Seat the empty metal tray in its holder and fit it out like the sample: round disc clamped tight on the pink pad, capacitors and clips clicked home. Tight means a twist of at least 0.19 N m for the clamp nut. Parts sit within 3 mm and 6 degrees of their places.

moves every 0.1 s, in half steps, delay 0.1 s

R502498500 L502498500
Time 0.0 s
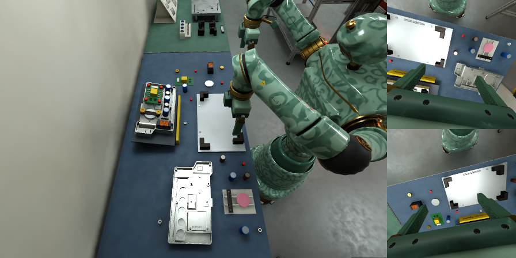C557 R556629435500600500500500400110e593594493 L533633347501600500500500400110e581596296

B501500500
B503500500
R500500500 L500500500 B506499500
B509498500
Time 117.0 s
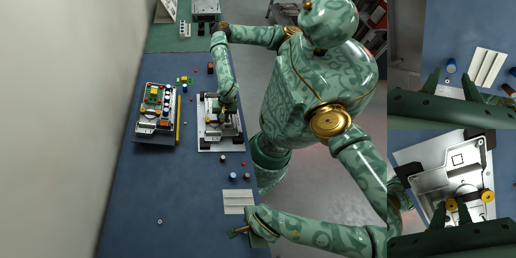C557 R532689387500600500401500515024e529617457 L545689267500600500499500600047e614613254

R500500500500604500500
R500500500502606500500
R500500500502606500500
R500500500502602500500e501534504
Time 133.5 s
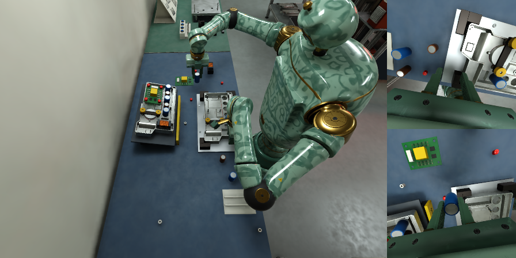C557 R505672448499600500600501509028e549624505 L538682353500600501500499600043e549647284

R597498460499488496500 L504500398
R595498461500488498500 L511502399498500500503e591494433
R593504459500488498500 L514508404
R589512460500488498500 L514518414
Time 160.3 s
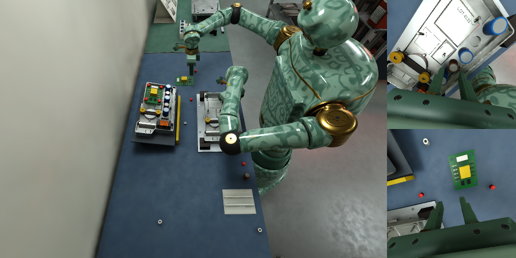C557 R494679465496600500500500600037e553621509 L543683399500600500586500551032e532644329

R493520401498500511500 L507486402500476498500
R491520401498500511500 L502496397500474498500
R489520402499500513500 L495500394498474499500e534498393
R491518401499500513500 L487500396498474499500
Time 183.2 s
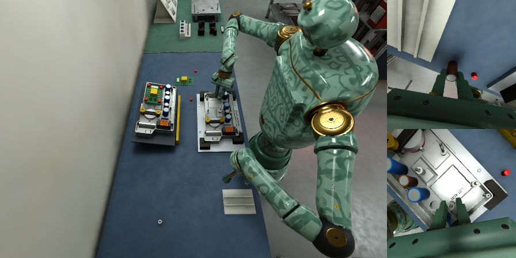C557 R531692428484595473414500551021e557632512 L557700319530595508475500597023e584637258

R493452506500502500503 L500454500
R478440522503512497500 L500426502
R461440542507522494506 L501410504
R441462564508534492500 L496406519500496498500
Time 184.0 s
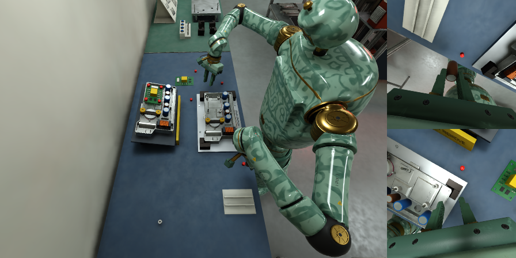C557 R517678444484597484432501574033e561623515 L555675325529595509470500596023e575630261

R425502582510546489505 L487498608502476500500
R427500581507546488500 L491498609502476500500
R427502579507546488505e474486477 L493498609502476501500
R427508579507548488500 L493500609502476501500
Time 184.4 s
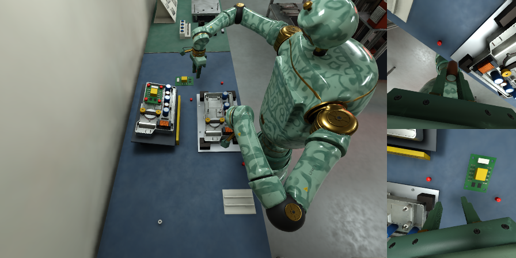C557 R499678463490599495466502594042e558622513 L551673351528595514453501588023e555633274

R431518574505548488500 L487500608502476501500
R448546558504534491500 L483500607502476500500
R464572539503516495500 L483498607502476500500
R484574520502506500500 L487498608500476502500
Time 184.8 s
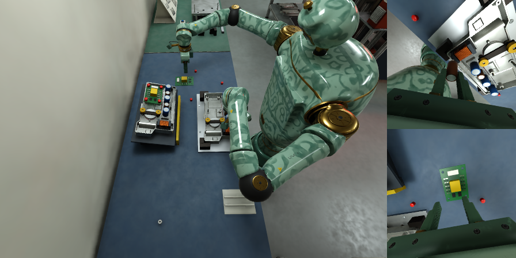C557 R486681477499600499495501600047e551623507 L549673371525595518440501580023e540633292

R498558507 L489498608500476502500
R500532502 L493500607502476501500
L491500607502476501500
L489502608502476501500e484502594
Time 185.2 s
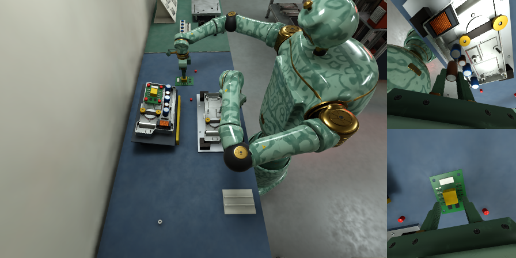C557 R482695481500600499500501600047e549629505 L546673397521595522425501566023e532631313

R502500500 L488508604502476501500e491508591
L490534585502480501500e499526572
L492558562502486501500
L495562532
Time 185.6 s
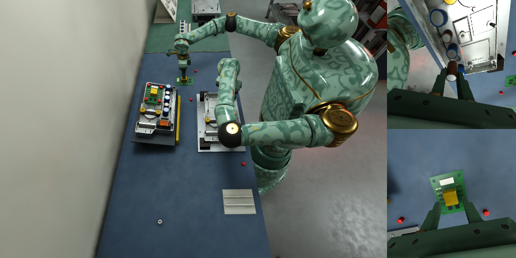C557 R482696481500600500500500600047e549629505 L543677419517595526415501553023e529633333

L498552511
L500530502
L502510500
hold
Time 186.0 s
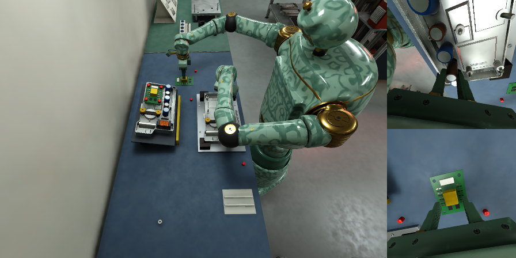C557 R482696481500600500500500600047e549629505 L542688423516595527414500551023e531641336

hold
hold
L501502498
L501504498
L501508498
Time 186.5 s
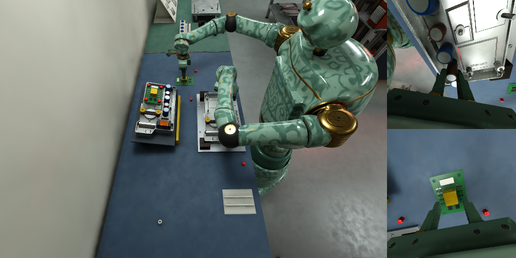C557 R482696481500600500500500600047e549629505 L543688423516595527414500551023e531641336

L502510500
L502510500
L502510500
L500510500
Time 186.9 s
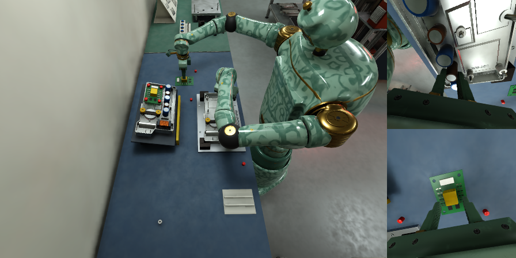C557 R482696481500600500500500600047e549629505 L543690423516595527414500551023e531643336

L500512500
L500514500
L500514500
L500514500
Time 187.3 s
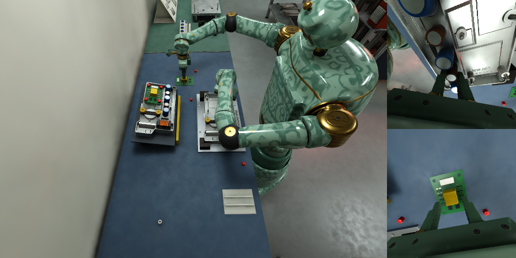C557 R482695481500600500500500600047e549629505 L543692423516595527414500551023e532644335

L500516498
L500514498
hold
L500510500
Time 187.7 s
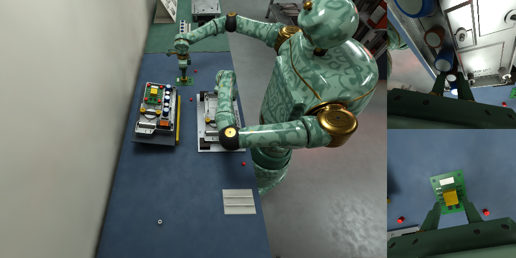C557 R482696481500600500500500600047e549629505 L543693423516595528414500551023e532645335

L500504500
L500502500
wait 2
L500500500
hold
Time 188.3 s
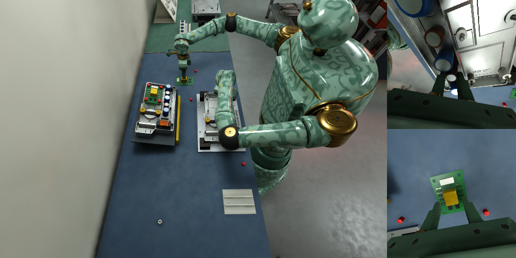C557 R482696481500600500500500600047e549629505 L543693423516595527414500551023e532644335

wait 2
L500500500500500500514
L500500500500500500509
hold
L502498500
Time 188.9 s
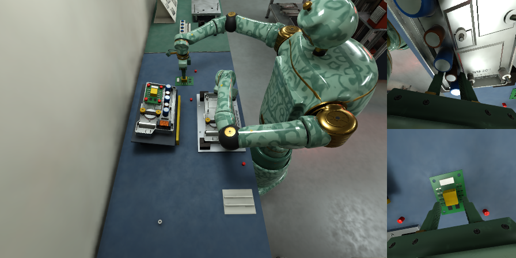C557 R482696481500600500500500600047e549629505 L543693423516595527414501551032e532644336

L502492500
L501472498
L498452490
L485436471497502503500
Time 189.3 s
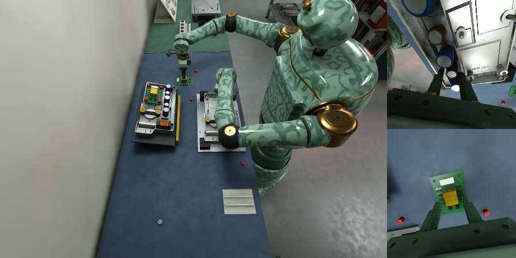C557 R482696481500600500500500600047e549629505 L543689422516595527414500551032e531643335

L473434447495504503500
L463456425493508504500
L455482408489510507500
L449496401487510507500
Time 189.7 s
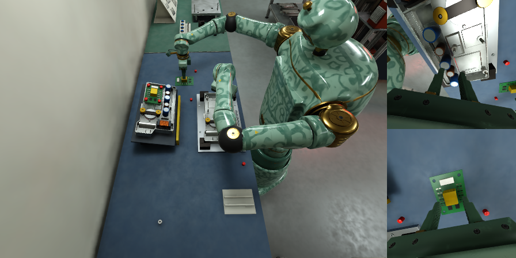C557 R482696481500600500500500600047e549629505 L536678409514596522416500554032e530632327

L449500399487510507500
L449500399489510507500
L449502399489510507500e519500434
L449502399489510507500
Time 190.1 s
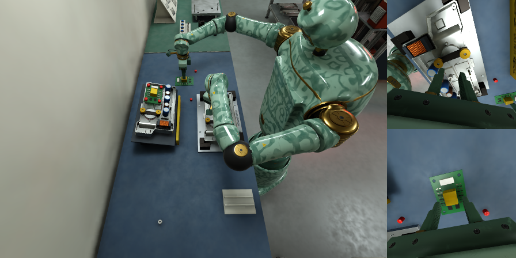C557 R482696481500600500500500600047e549629505 L526678390510598515420499559032e532629311

L449500399489510507500
L449500399488510509500
L449500401488510509500
L449500401490510509500
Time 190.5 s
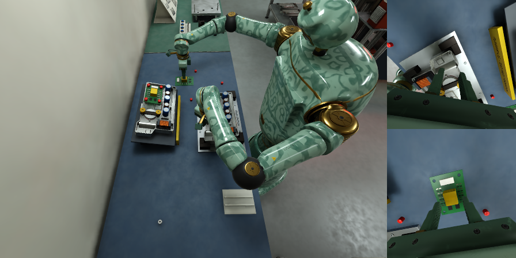C557 R482696481500600500500500600047e549629505 L513678366505600506425499566032e537629297

L449500399490510509500
L449500399490510509500
L449500401490510509500
L449500401490510509500
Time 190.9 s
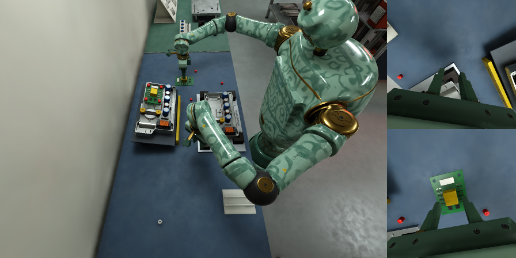C557 R482696481500600500500500600047e549629505 L502678344499600499430500572032e543629287

L449500401490510511500
L448498404490510511500
L448498404492510510500
L449498401492510510500
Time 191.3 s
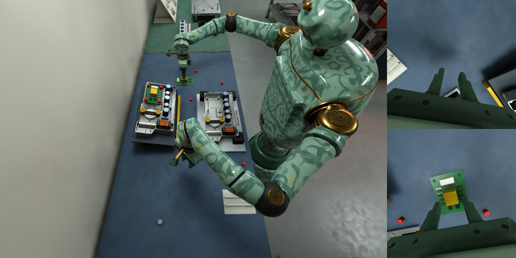C557 R482696481500600500500500600047e549629505 L491678326493600494436500576032e549631280

L449498401490510511500
L448500404490508511500
L448498405493508512497
L448498404493510512500
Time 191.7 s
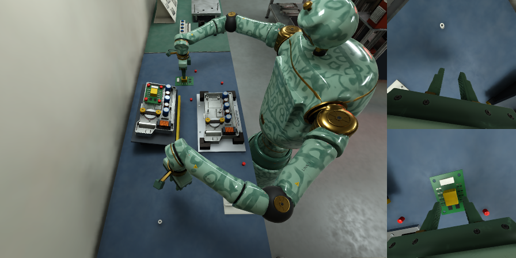C557 R482696481500600500500500600047e549629505 L478678302485598488442500581032e552633277

L448502404493510512500
L449514407491510513500
L455530416491510513500
L467558442494508510500
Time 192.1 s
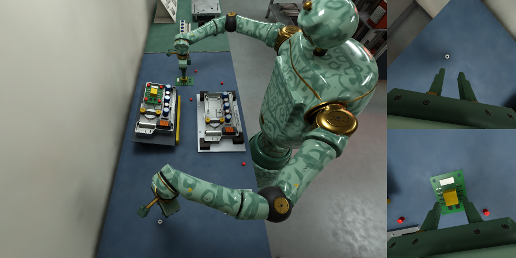C557 R482696481500600500500500600047e549629505 L467680281476596485448500586029e552635278

L482582467
L493576487
L498554500
L500528502
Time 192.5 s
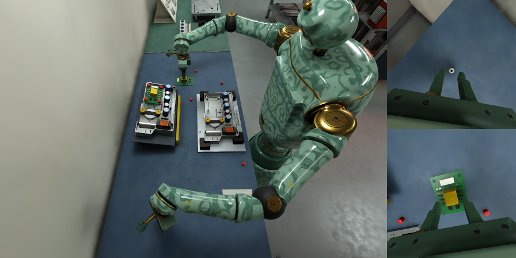C557 R482696481500600500500500600047e549629505 L464694274473595484450501587029e551641280

hold
hold
L499502502
L497518503
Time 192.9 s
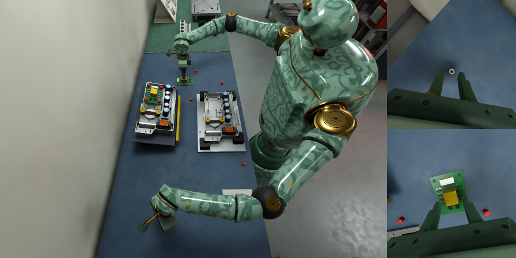C557 R482696481500600500500500600047e549629505 L464698274473595484450500587029e551643280

L494534501
L496538501
L498530500500500500495
L500518500
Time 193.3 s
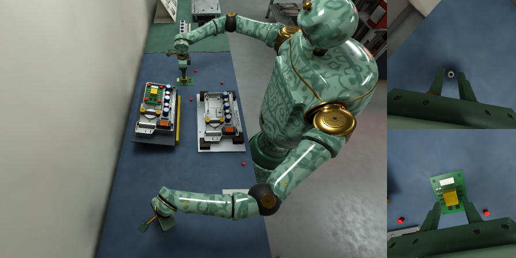C557 R482696481500600500500500600047e549629505 L463705275473595484450500587029e550645283

L502510500
hold
hold
L500498500500500500476
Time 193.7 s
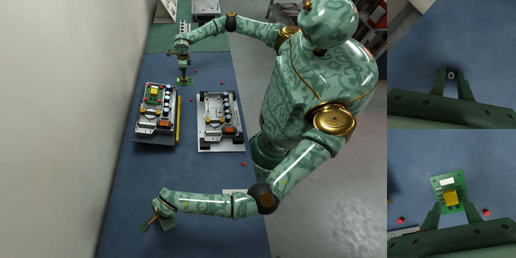C557 R482696481500600500500500600047e549629505 L463707275473595484450500587024e550646284

hold
hold
hold
L502496500
L502478500
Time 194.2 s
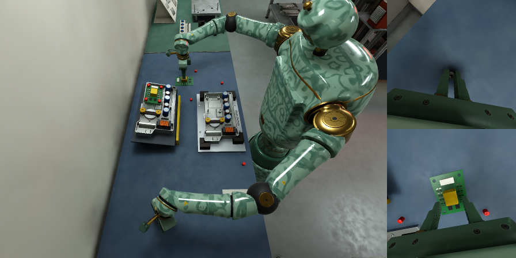C557 R482696481500600500500500600047e549629505 L462707275473595484450500587012e549646284

L502454501
L505432511
L510420526
L523434552
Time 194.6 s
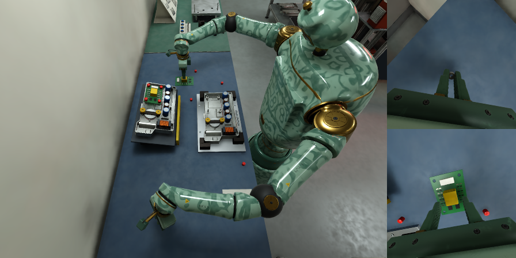C557 R482696481500600500500500600047e549629505 L463696276472595484450500587012e550643281

L533456576
L539476592
L539488595e506492492
L540494597e498494500
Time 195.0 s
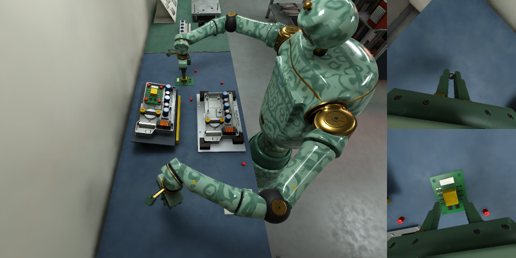C557 R482696481500600500500500600047e549629505 L470687293472595484450500587012e553641278

L542494597
L542494597
L540494599502500500500
L540494599
